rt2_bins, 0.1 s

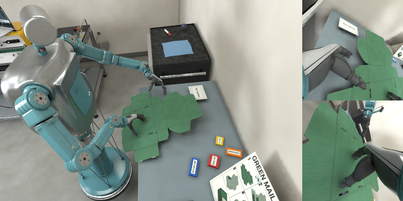R 399 -39 19, 45 -9 -89, 47 87 16, 91, tips 13 -7 124, 21 99 125, 4 99 125. L 532 231 64, -7 -94 -34, -90 -9 42, 96, tips 15 12 123, 21 -106 124, 4 -106 126. Base. Camera 542 -791 988, -5 71 -70, 100 -3 -9

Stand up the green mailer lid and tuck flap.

0 127 128 128 128 123 128 20 128 128 128 128 128 128 128 128 128 129 122 128 128 128 128 0 128 128 128 128 128 128 128 128 128 128 128 128
